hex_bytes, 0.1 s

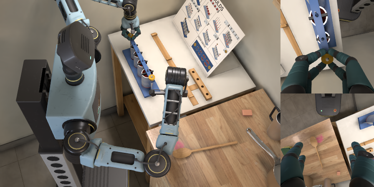R 128 1282 731, 0 100 0, -1 0 100, 112, tips 19 -66 131, 19 66 131, -19 66 131, -19 -66 131. L -42 1409 1221, 0 100 0, -99 0 -16, 3, tips 19 9 131, 19 -10 131, -19 -10 131, -19 10 131. Base. Camera 1550, 0 85 53, 100 0 0

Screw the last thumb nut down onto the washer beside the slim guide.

8008008008008008000008008008008008008008008008008008008008028097F77FC801773F0A80A83E8058007CF80E8007C380E80084A80E800800800
